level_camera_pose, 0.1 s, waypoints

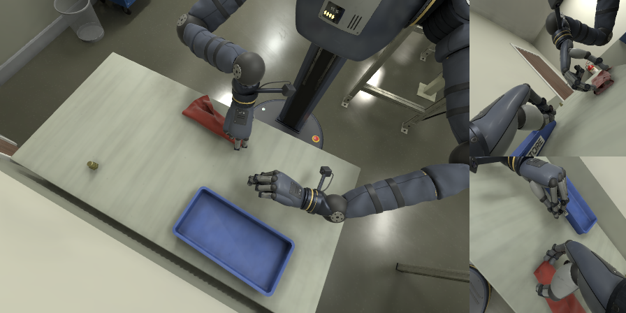R 55 618 317, 5 97 25, -19 26 -95, 48, tips 15 15 125, 24 79 125, 6 78 125, -10 40 66, -21 39 60. L 79 605 161, -81 56 17, 50 82 -28, 0, tips 15 -43 125, 24 -50 125, 6 -49 125, -10 -41 62, -22 -40 56. Camera 1536, 4 93 36, 100 -5 0
R514655329505597525481526405048t500500500i500500500m500500500r500500500l500500500 L520651290419556517550582472000t500500500i500500500m500500500r500500500l500500500

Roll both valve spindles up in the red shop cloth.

R514656330505597525479526406048t501500499 Lt500494498i499501499m500502499
